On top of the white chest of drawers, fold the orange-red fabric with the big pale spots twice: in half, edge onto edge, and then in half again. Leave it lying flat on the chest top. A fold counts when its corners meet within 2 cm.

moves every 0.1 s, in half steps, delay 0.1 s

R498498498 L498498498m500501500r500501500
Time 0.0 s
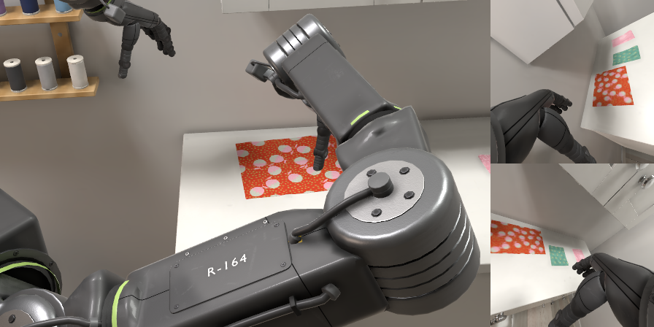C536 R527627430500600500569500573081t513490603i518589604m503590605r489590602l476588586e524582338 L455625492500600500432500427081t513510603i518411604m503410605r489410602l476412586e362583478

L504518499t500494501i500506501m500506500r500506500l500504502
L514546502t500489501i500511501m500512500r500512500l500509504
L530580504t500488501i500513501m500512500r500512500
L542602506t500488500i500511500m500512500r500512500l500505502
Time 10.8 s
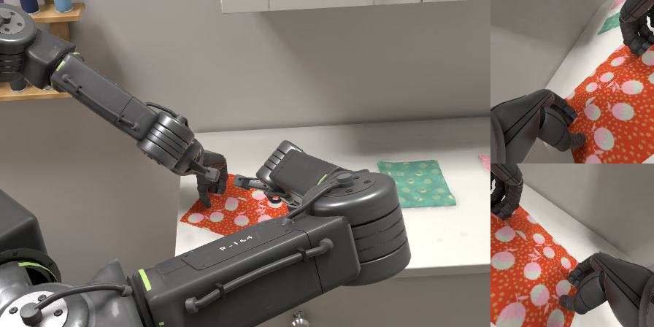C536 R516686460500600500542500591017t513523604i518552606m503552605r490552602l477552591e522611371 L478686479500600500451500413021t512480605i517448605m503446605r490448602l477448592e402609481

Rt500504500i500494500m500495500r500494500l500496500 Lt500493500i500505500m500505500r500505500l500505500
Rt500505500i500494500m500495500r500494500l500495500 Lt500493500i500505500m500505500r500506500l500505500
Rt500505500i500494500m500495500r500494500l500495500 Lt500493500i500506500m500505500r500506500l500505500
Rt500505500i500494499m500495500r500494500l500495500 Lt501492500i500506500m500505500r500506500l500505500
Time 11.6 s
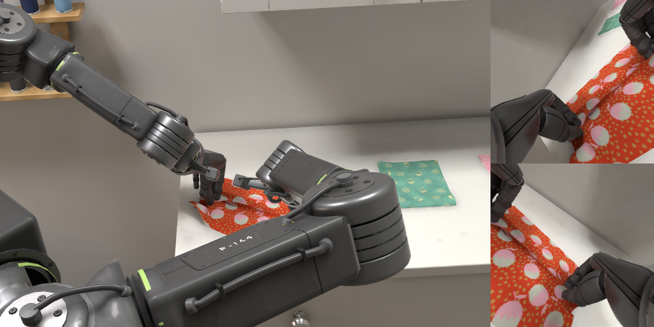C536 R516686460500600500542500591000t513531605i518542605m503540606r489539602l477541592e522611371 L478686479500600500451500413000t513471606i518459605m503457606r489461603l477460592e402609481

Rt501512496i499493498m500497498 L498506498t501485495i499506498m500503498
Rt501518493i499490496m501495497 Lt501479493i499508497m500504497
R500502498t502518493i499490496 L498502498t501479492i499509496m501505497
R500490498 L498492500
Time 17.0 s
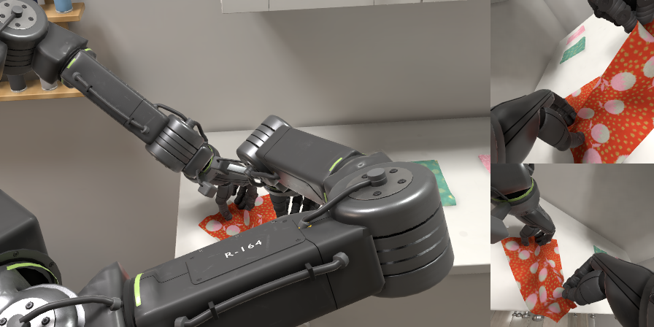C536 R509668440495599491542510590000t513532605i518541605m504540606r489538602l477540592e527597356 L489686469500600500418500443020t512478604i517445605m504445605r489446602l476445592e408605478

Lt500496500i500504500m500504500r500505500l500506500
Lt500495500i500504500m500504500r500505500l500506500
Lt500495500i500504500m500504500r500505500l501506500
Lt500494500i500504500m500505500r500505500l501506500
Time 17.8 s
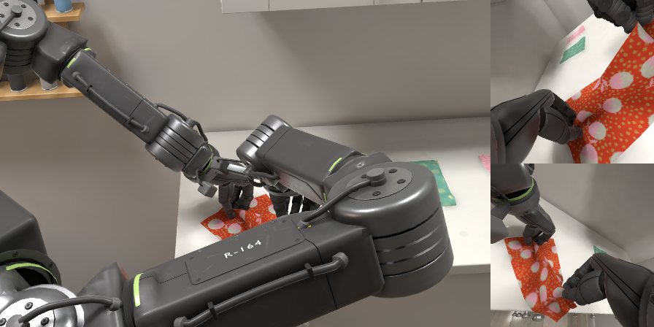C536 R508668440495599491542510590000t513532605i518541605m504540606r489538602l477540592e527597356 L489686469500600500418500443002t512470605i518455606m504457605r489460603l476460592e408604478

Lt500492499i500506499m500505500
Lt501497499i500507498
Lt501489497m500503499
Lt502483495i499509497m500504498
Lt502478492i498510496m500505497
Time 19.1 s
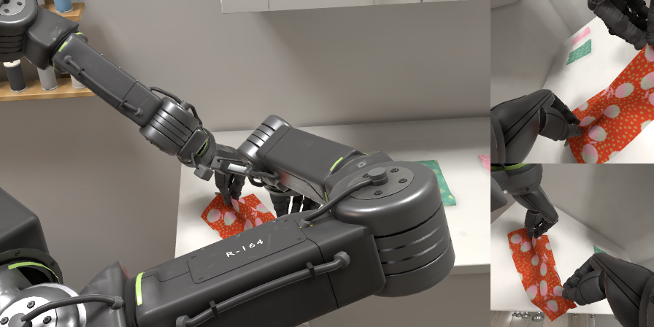C536 R509668440495599491542510590000t513532605i518541605m504540606r489538602l477540592e527597355 L485676470499600499422499438000t511468606i516457606m502459606r489462602l477460592e403597479

L448452484493464505500e480462497
L444466469493462507500
L446476458493462507500
L452486452493464507500
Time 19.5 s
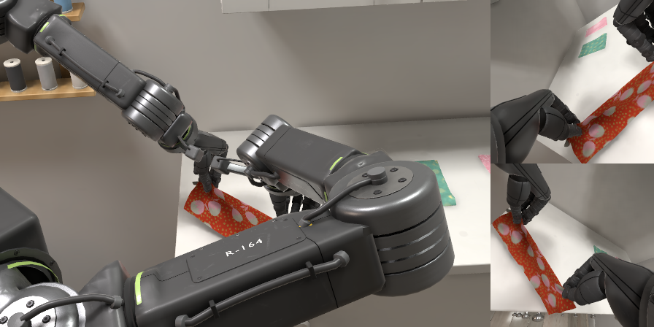C536 R508668440495599491542511590000t513532605i518541605m504540606r489538602l477540592e527597356 L477669466497600494436494423000t511468606i516457606m502459606r489462602l477460592e400591479

L460494454495468507500
L471498461495476505500
L481500477
hold
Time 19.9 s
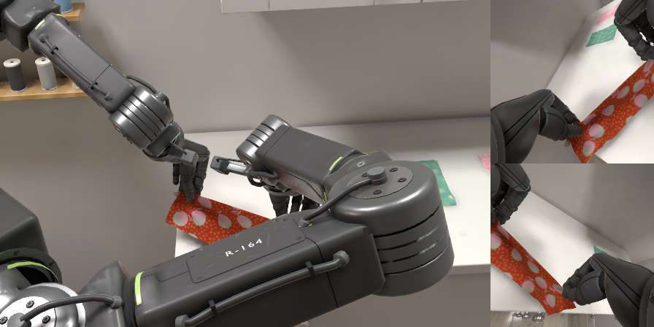C536 R508668440495599491542511590000t513532605i518541605m504540606r489538602l477540592e527597356 L472668460496600491448490415000t511468606i516457606m502459606r489462602l477460592e401591478

L494500497
hold
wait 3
R507490509498500502500 L502502510491500505500
R511486522493500503500 L509506522480500509500
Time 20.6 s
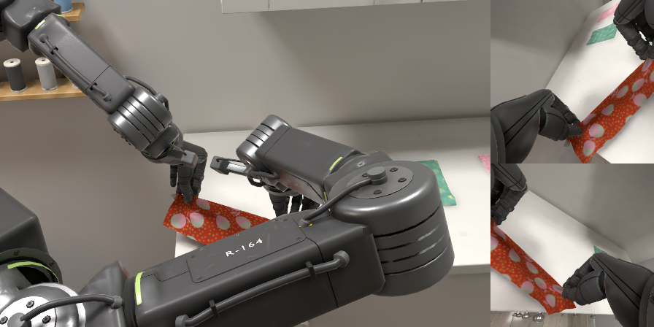C536 R508667440495599490542511590000t513532605i518541605m504540606r489538602l477540592e527597356 L471668459495599490449488414000t511468606i516457606m502459606r489462602l477460592e401591478

R520496539487500506500 L517518537471500516500e499520506
R525518550483500508500 L520530545467500517500e505530507
R530540557480500509500 L523542552465500517500e513542506
R533554562480500509500 L525548552468500513500
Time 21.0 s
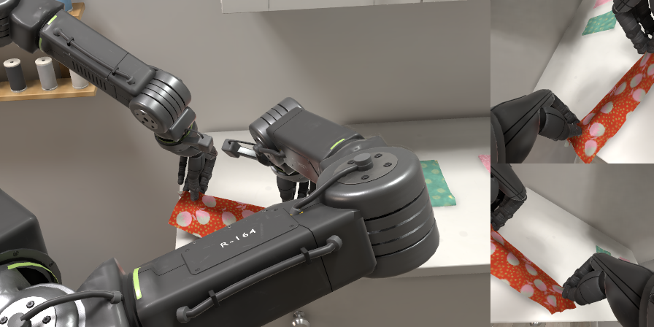C536 R511668447491598483541519589000t513532605i518541605m504540606r489538602l477540592e525597361 L474671464486596475451471418000t511468606i516457606m502459606r489462602l477460592e401593479

R533556562483500508500 L523550552472500512500
R533554564485500506500 L523548552478500509500
R533546564489500504500 L523542552487500506500
R533542564491502503500 L525534552
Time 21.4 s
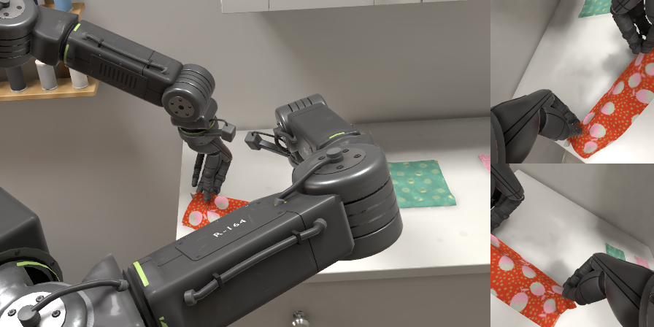C536 R517678457486595472539531587000t513532605i518541605m504540606r489538602l477540592e520605375 L478679473479589460454455424000t511468606i516457606m502459606r489462602l477460592e404602479

R533534564496502501500 L524526554
R532530559 L523518552
R522518540 L515510537
R511510518
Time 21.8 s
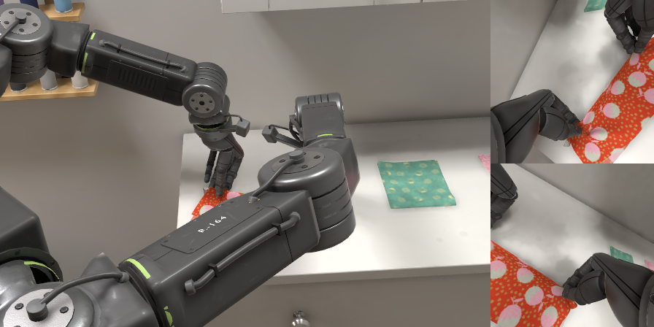C536 R522684468484594469539535585000t513532605i518541605m504540606r489538602l477540592e511615388 L483684482478588458455453424000t511468606i516457606m502459606r489462602l477460592e409608478

hold
hold
R503498496
hold
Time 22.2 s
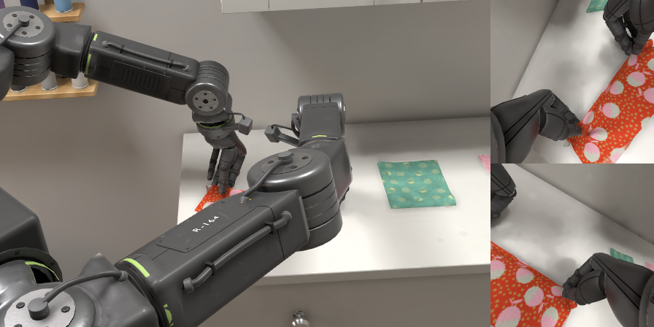C536 R523684470484594470540534585000t513532605i518541605m504540606r489538602l477540592e508617391 L484684483479588459454453424000t511468606i516456606m502459606r489462602l477460592e410609478

hold
hold
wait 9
Rt501517493r500501500l499500500 L498500502t503481493l500499500
R502496498t500507497i499500500m499504500r499509502l498507502 L499498504t502491496i501502499m501497499r499492501l499494501
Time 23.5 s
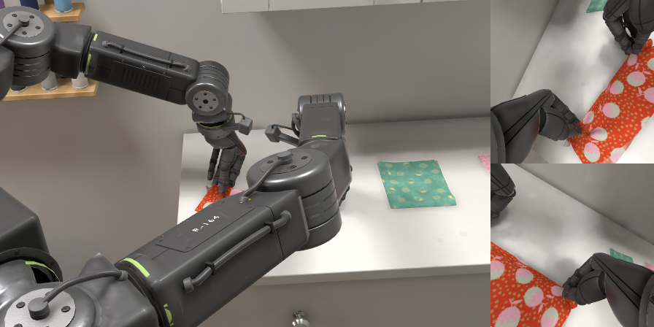C536 R523684470485594470540534585000t513532605i518541605m504540606r489538602l477540592e508617391 L484684483479589459454454424000t511468606i516456606m502459606r489462602l477460592e410609478

R504496501t500490499i500516501m499514500r498520502l497519502 L501498508t501509499i502486501m501486500r498480501l498480502
R503494505t500480499i500524500m499525501r499525501l500525500 L502496510t501520499i501478499m500477500r499472501l499474500
R503494505t500478500i500522499m500519500r500520499 L506494515t500523500i501479499m501482500r501482499l501481499
R501490504i500514499m500514499r502511498 L508490515t500515500m501486499
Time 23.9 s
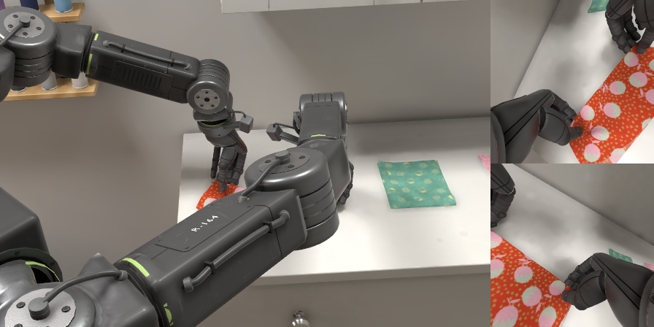C536 R524684471484594470540534585026t513520604i518558606m503558606r488560604l475561593e507618392 L484684485479588458454453424026t513479605i517441606m503442606r488439604l475439593e411610477

R502480502505500497500t499494500r501505499l501506499 L508476515507500497500t500506500r501495499l501494499e507486495
R502462498509500495500 L507464509513502492500l501496499
R507436479509500495500r500501500 L504458503516514488500
R511416453 L503460494512530488500
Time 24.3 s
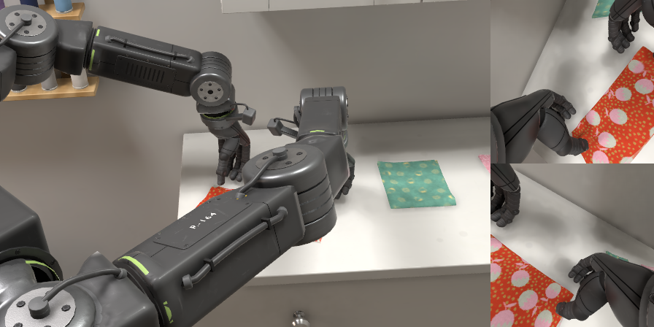C536 R525681472486595471540532586044t512510604i518567605m503567605r489568602l476569592e507616392 L486681487480590461454456423044t513489605i518433605m504432605r489433602l476431592e411607477

R522426420t500501500 L504464488508542487500
R530450395e568446399 L508468485506546487500
R536480380 L509474481506546485500
R536498380500500502500 L513476478506546485500
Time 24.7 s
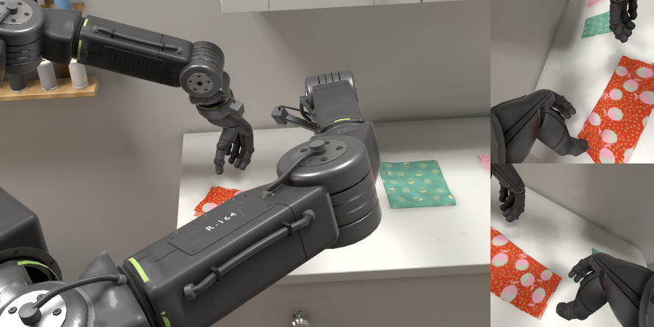C536 R529669459488596474541529587044t512511604i518568605m503568605r489568602l476569592e521604373 L487674486480594472433466434045t513489605i518432605m504432605r489432602l477430592e406604479

R525504413 L514480474504546486500e490496502
L514484472504546486500e491502503
R502502484 L515488470504546486500e498504502
L514492472506546485500
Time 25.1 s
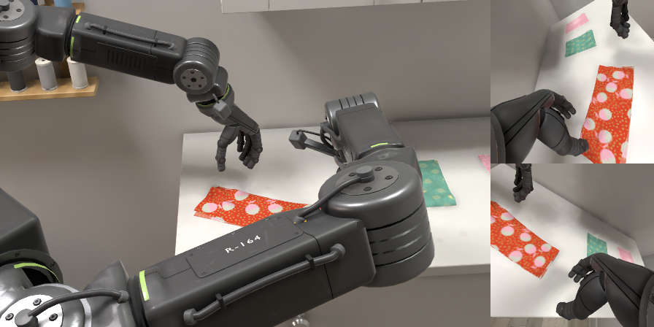C536 R533670446487596475541528587044t512511604i518568605m503568605r489568602l476569592e525603363 L489671483481596479417473451045t513489605i518432605m504432605r489432602l477430592e404604480

L515494470506546485500
R498498498 L515496470506546485500
L517496468504546486500
L515500468504546486500
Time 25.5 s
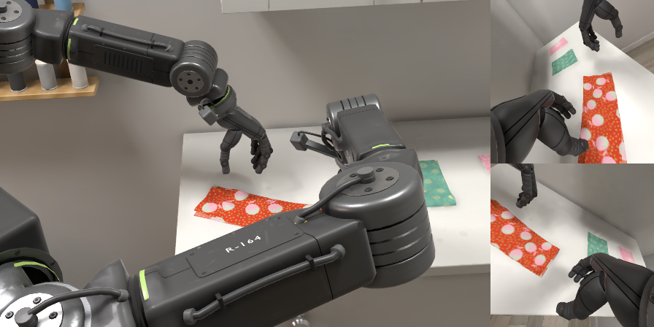C536 R533670446487596474540529587044t512511604i518568605m503568605r489568602l476569592e525603363 L492670478485598488405482476045t513489605i518432605m504432605r489432602l477430592e403605480

L517502470504546486500
L515504470506546485500
L515506470506546485500
L515508470506546485500
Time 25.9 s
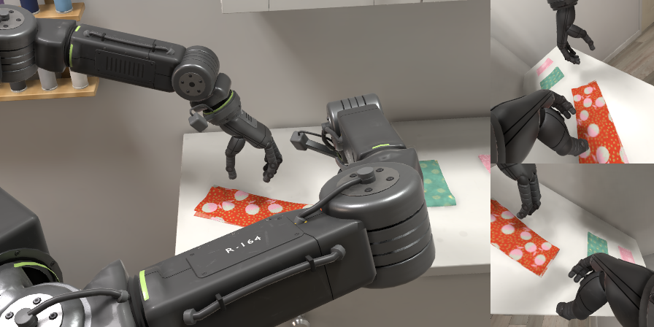C536 R533670446487596474540529587044t512511604i518568605m503568605r489568602l476569592e525603363 L495671474490599494400490502045t513489605i518432605m504432605r489432602l477430592e403610481

L512512473504546486500e510528498
L509516477504542486500e513532496
L506512485503530490500
hold
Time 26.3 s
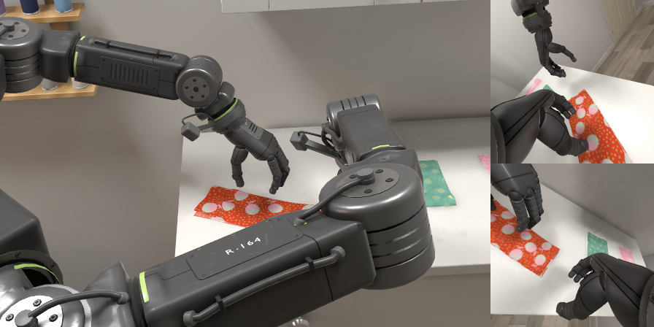C536 R533670445487596474540529587044t512511604i518568605m503568605r489568602l476569592e525603363 L498673469498600499404498529045t513489605i518432605m504432605r489432602l477430592e404614480

hold
hold
hold
L496532499500504500500
L494562501500506500500
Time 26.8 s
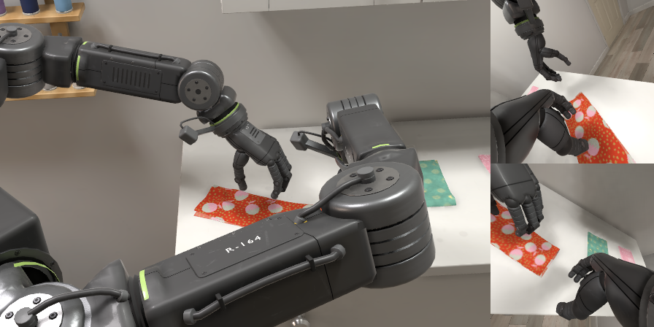C536 R533670445487596474540529587044t512511604i518568605m503568605r489568602l476569592e525603363 L499674468500600500406500535045t513489605i518432605m504432605r489432602l477430592e405616480

L492570501500506500500
L494554499
L496534497
L498522498
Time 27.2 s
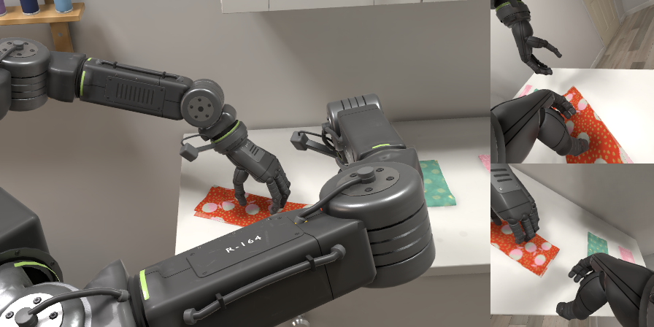C536 R533670446487596474540529587044t512511604i518568605m503568605r489568602l476569592e525603363 L498684469500600500408500538045t513489605i518432605m504432605r489432602l477430592e405622479

L498512498
hold
hold
L498504500m499500500
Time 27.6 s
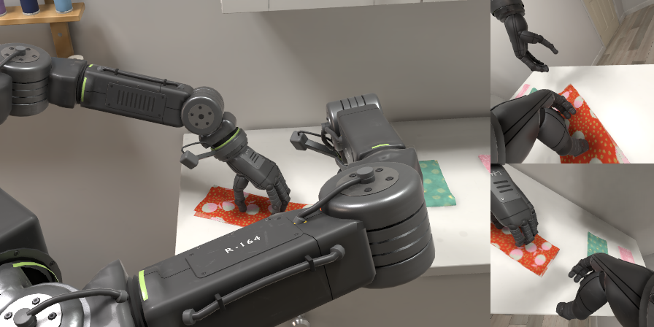C536 R533670445487596474540529587044t512511604i518568605m503568605r489568602l476569592e525603363 L498686468500600500408500538045t512490605i518433605m504432605r489432602l477430592e405624479

hold
Lt500496499i500503500m500502500r500503500l500503500
Lt500495499i500505500m500505500r500505500l500505500
Lt500495500r500505500l500505500
Lt500496500i500505500m500504500r500506500l500505500
Lt500496500i500505500m500504500r500506500l500505500
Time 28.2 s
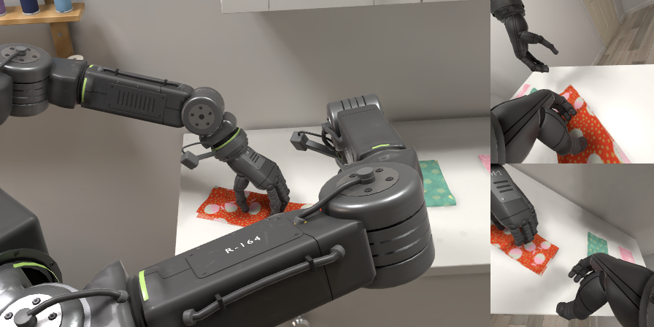C536 R533670445487596474540529587044t512511604i518568605m503568605r489568602l476569592e525603363 L498686468500600500408500538037t512486604i518436605m503437605r489437602l477435592e405624479

Lt500496500i500505500m500504500r500506500l500505500
Lt500496500i500505500m500504500r500506500l500505500
Lt500496500i500504500m500504500r500506500l500505500
Lt500496500i500504500m500504500r500506500l500505500
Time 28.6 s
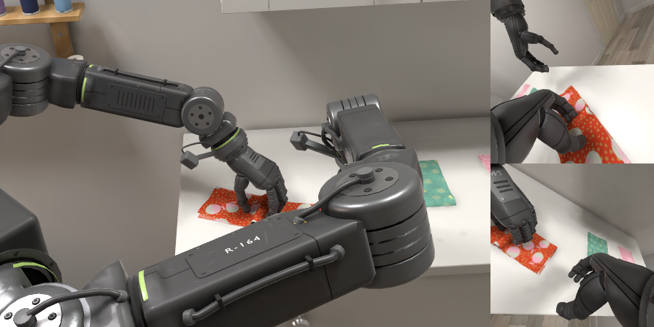C536 R533670445487596474540529587044t512511604i518568605m503568605r489568602l476569592e525603363 L498686468500600500408500538029t512483604i518441605m503441605r489444602l477442592e405624479

Lt500496500i500504500m500504500r500506500l500505500
Lt500496500i500504500m500504500r500506500l500505500
Lt500496500i500504500m500504500r500506500l500505500
Lt500495500i500504500m500504500r500506500l500505500
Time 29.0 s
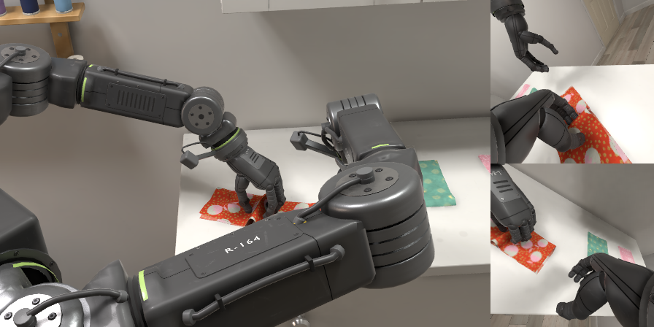C536 R533670445487596474540529587044t512511604i518568605m503568605r489568602l476569592e525603363 L498686468500600500408500538020t512479604i518446605m503447605r489453603l477449592e405624479

Lt500495500i500504500m500504500r500506499l500505500
Lt500495500i500504500m500504500r500507499l500505500
Lt500495500i500505500m500504500l500505500
Lt500494500i500505500m500504500l501505500
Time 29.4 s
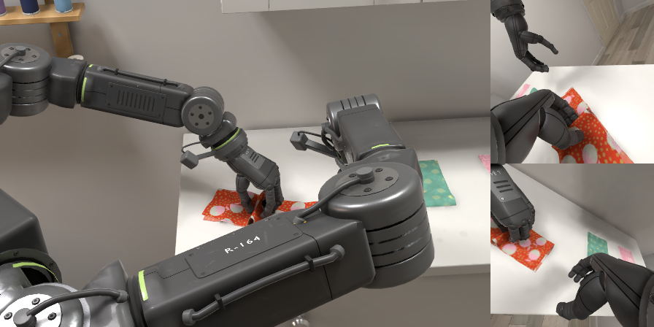C536 R533670445487596474540529587044t512511604i518568605m503568605r489568602l476569592e525603363 L498686468500600500408500538012t512475605i518450605m503451605r489460602l476454592e405624479

Lt500493500i500505500m500504500l501505500
Lt500493500i500506500m500504501
Lt501492499i500506499m500505500
Lt501491499i500507498m500506500
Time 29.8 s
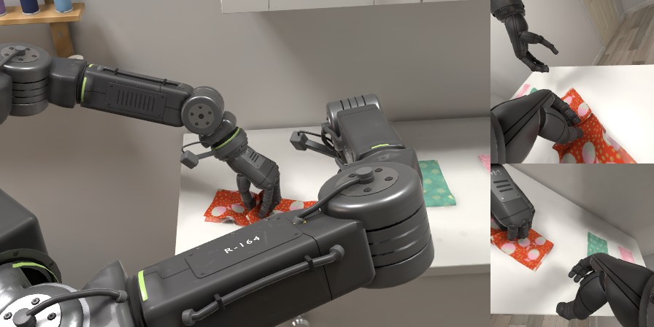C536 R533670445487596474540529587044t512511604i518568605m503568605r489568602l476569592e525603363 L498686468500600500408500538004t512471605i518455606m503456606r489461602l477460592e406624479

Li500507498m500506499
Lt501490497i499505498m500502498
Lt502483495i498509497m501504498
L496504501t502478492i498511496m501506497
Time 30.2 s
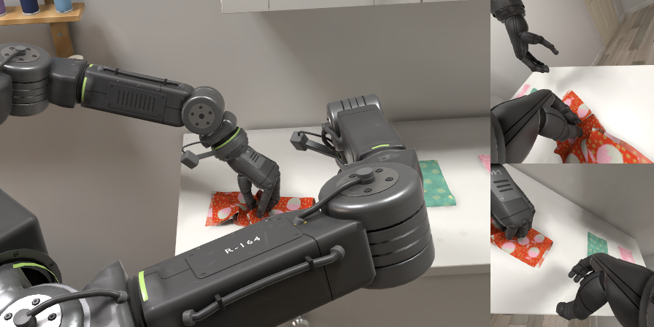C536 R533670445487596474540529587044t512511604i518568605m503568605r489568602l476569592e525603363 L498686468500600500408500538000t512470606i518458605m503458605r489461602l477460592e406624479

L496492501
L496476501
L498444500e495466505
L498412498e499450506
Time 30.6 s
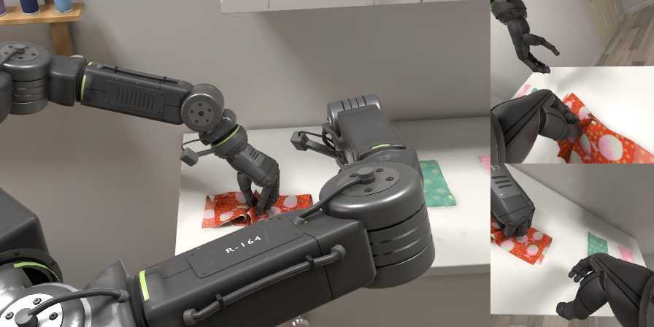C536 R533670446487596474540529587044t512511604i518568605m503568605r489568602l476569592e525603363 L498684469500600500408500538000t512468606i517458605m504459606r489461602l477460592e405623479

L497394495e497444506
Re499500506 L492392499e491448505
L466416511501500504500e470458510
R498500500 L436440525503500509500e451468515
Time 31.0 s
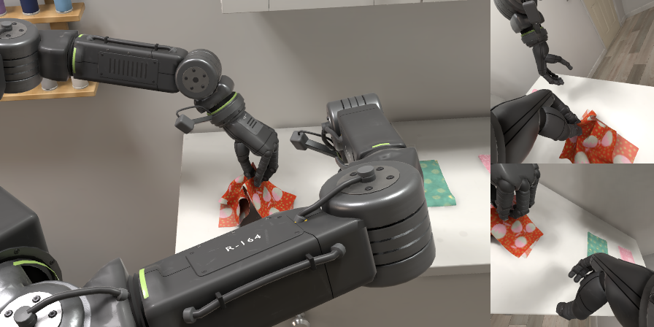C536 R533670445487596474540529587044t512511604i518568605m503568605r489568602l476569592e525603363 L497665469500600500408500538000t512468606i517458605m504459606r489461602l477460592e402612481

L410466535504500511500e431474518
L399482540504500513500
L395494541504500513500
L399502538504502513500
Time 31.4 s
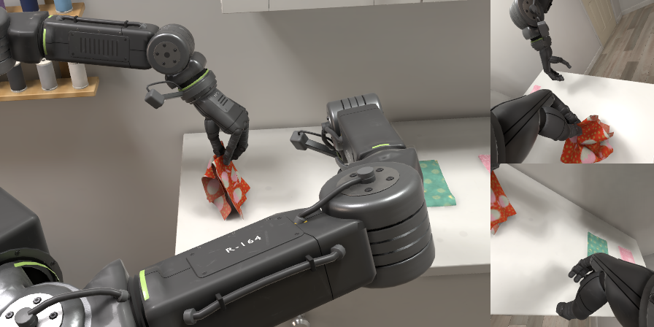C536 R533670446487596474540529587044t512511604i518568605m503568605r489568602l476569592e525603363 L483661475494600503408494538000t512468606i517458605m504459606r489461602l477460592e393609484

L429504526
L462504513501500506500
hold
hold
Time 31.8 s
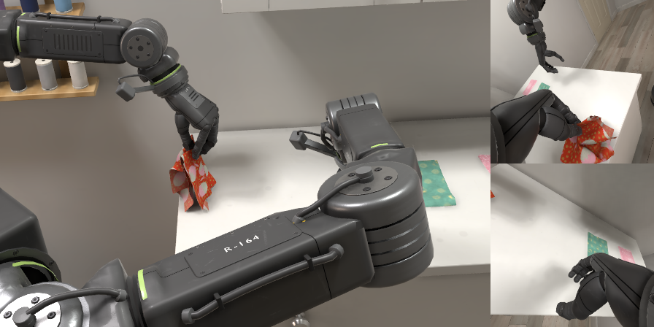C536 R533670446487596474540529587044t512511604i518568605m503568605r489568602l476569592e525603363 L472662479490599504408489538000t512468606i517458605m504459606r489461602l477460592e382608485

hold
hold
hold
hold
hold
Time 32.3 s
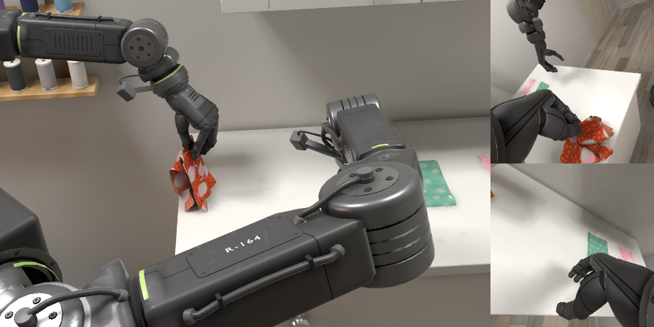C536 R533670446487596474540529587044t512511604i518568605m503568605r489568602l476569592e525603363 L472662479489599504408488538000t512468606i517458605m504459606r489461602l477460592e382608485

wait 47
L515490492503500509500
L535484485508500515500
L556490474509502522500e595474484
L569506470511500522500
L576530465509500520500
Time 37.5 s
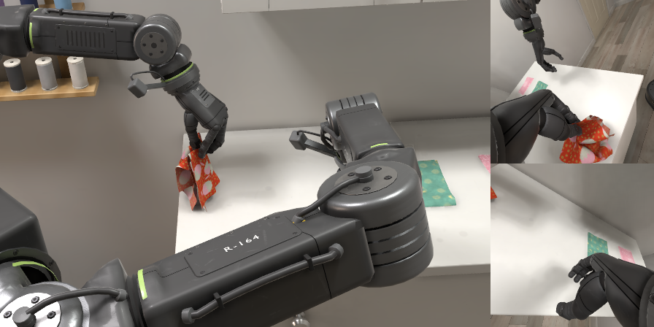C536 R532670446487596474540529587044t512511604i518568605m503568605r489568602l476569592e525603363 L476660478482598507409481537000t512468606i517458605m504459606r489461602l477460592e390606484

L578548465510500518500
L580564463508500515500
L582570464506500513500
L585574462504500511500
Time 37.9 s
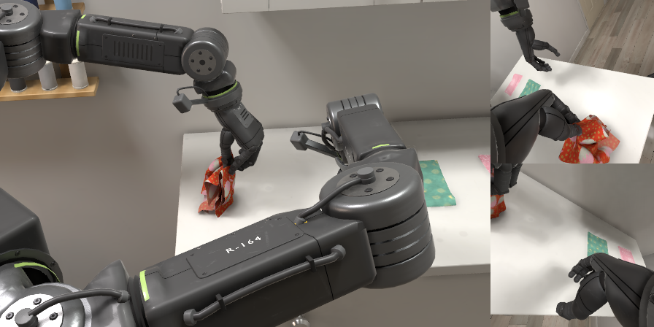C536 R533670446487596474540529587044t512511604i518568605m503568605r489568602l476569592e525603363 L489667472471595512412468536000t512468606i517458605m504459606r489461602l477460592e409607478

L585572462505500507500
L586566462e607548417
L580556465504500501500
L556536474
